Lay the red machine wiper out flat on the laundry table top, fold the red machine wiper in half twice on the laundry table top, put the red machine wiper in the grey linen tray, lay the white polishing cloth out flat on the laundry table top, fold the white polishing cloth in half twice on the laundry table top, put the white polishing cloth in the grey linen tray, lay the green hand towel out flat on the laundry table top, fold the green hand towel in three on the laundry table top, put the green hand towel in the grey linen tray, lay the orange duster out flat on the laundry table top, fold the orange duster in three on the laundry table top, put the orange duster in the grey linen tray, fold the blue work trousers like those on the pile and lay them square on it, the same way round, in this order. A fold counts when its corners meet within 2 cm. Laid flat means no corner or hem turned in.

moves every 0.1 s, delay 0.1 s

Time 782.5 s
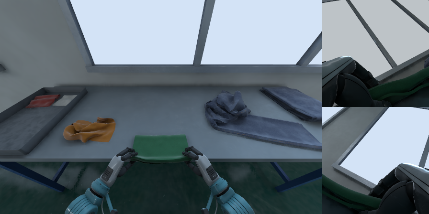C540 R528617308450549571484414549021t519519625i521553626m504556625e591605201 L470617307550549571484586451014t519476626i521447626m504447626e404603202 E500540

R500501506t496511499m500495500 L501501507501500500500t496488499m500506500
R499494509499500499500t496511499m500495500 L502495510498500501500t496487499i500504499
R499487512496500498500t496512499m500495500 L502488513496500502500t496485498
R499483513494500498500t496512498i500501500m500497499 L502483515495500502500t497485497i500502499m500502499
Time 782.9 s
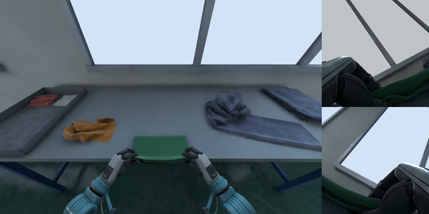C540 R528616308450552569483416551017t519516626i521547624m504550626e592605202 L470616307550553569483584448011t519479627i521452625m504453626e404603202 E500540

R500481512494500498500t496522496i500497499m500498498 L501480515495500502500t497475495i499505498m500503498
R499483510494500498500t498516497m500498499 L501484510493500502500t499481495i499507497
R500483507494500498500t499513497i499494498m500498499 L501483507494500502500t499481495m500504498
R500490504496500498500t499513497 L501489504496500501500t499480495i499508497
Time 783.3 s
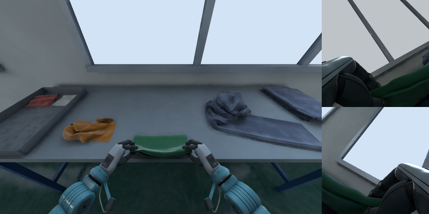C540 R527608312452561563481423560007t517526625i521548625m504548625e594605208 L471608312548561563480578440005t517472626i522452625m504452626e407606206 E500540

Rt500515497i499492497m500497499 L500496502t499479494i498509497m501505498
Rt500517496i499492497m501496499 Lt500478493
Rt500518495i499491496 Lt500477493i498510496m501506497
Rt500519495i498490496m501495498
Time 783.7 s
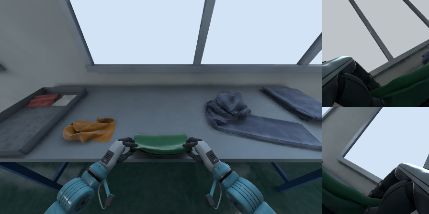C540 R527607312453562562480423561006t517527625i521548625m504547625e595605208 L471607312548562562480577439005t517472626i521452625m504453626e407606206 E500540

Lt500477493
hold
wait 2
R499486509496501498500 L500486508496498502500
R499472517493503497500 L500473516493497504500
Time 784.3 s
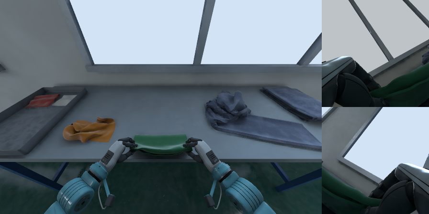C540 R527605314454564561479425563005t516527625i520548625m505546625e595606211 L471605314547564562480575437004t516472626i521453625m504453625e409607208 E500540

R500465521492504496500t500520495i500489496e498508543 L499466521491497505500t500475492i499510495
R500466519491503496500t500519495i500490496e498506549 L498466521491497505500t500476493i499509496
R501466519491503495500e496503555 L499465521491497504500t500475492i499510495
R501466520491503495500 L500466520491497504500t500477493i500510496
